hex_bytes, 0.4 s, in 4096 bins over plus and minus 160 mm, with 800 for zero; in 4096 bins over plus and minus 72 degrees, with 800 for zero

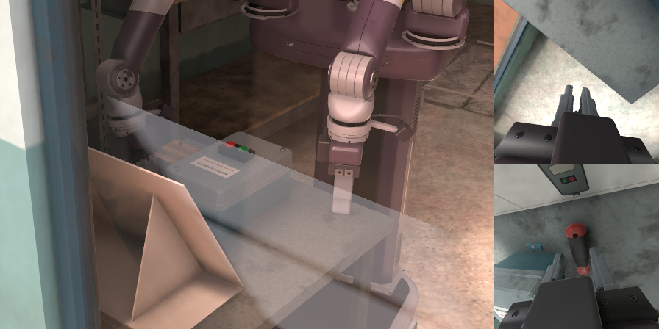R -178 779 1379, 21 97 -15, -78 26 57, 44. L 173 680 1175, 0 100 0, 18 0 98, 15. Base. Camera 827, 1 46 89, 100 -2 0

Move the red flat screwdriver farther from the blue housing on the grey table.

80B83790D80080080088F800800800800800800D75800800800
